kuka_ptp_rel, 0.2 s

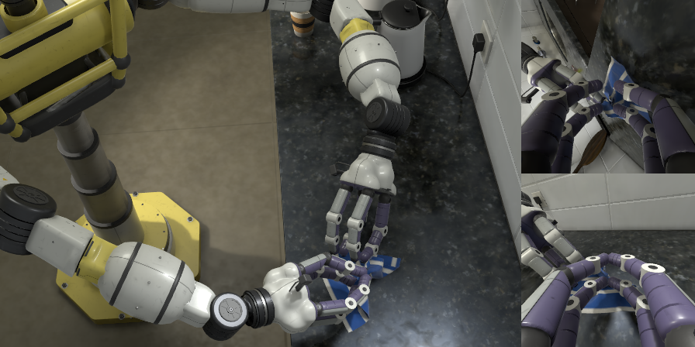R joints 96 -8 -137 40 -140 -39 -5, 968 280 948, 21 92 -34, 95 -27 -13, 0, tips 30 -8 235, 29 10 235, -29 11 236, -29 -12 236. L joints 68 58 -69 88 116 -44 -67, 888 338 924, 45 -72 -53, 3 61 -80, 22, tips 29 24 235, 29 -24 235, -29 -24 234, -29 24 234. Torso joints 586. Camera 1476 -252 2420, -50 30 -81, 60 80 -7

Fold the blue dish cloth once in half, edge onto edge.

R: PTP_REL {A1 0.01, A2 0.03, A3 0.02, A4 0.05, A5 0.01, A6 0.01, A7 -0.03}
L: PTP_REL {A1 0.09, A2 0.49, A3 0.22, A4 -0.32, A5 1.86, A6 -0.93, A7 4.52}
L: GRIP(22.1)
